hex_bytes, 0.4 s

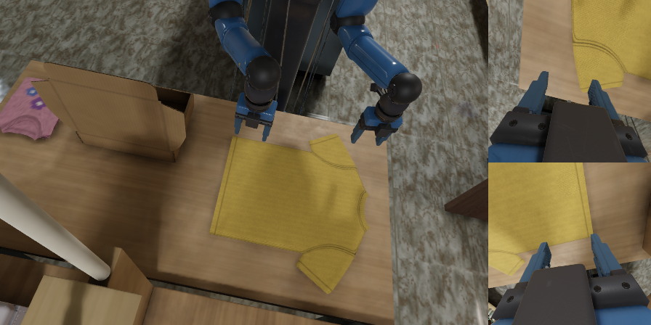R 95 755 527, 0 100 0, -97 0 25, 67. L 448 799 555, 0 100 0, -100 0 4, 67. Base. Camera 901, 8 87 49, 100 -10 0

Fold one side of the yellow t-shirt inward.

7DF81881B8008008004A37FC80B8047FB8147EC4A3800800800
